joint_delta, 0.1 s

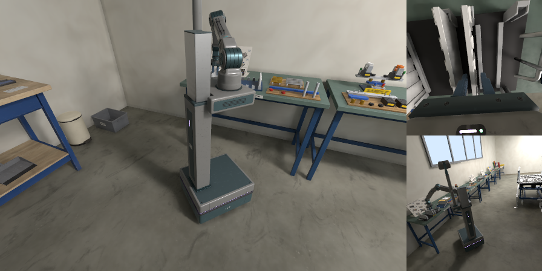R joints -77 57 -14 76 16 48 17, 289 576 85, 0 0 -100, 66 -75 0, 30. Torso joints 611. Base. Camera -560 -918 569, 36 74 -57, 90 -44 0

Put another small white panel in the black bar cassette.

R499500500500500500500501 B500500500
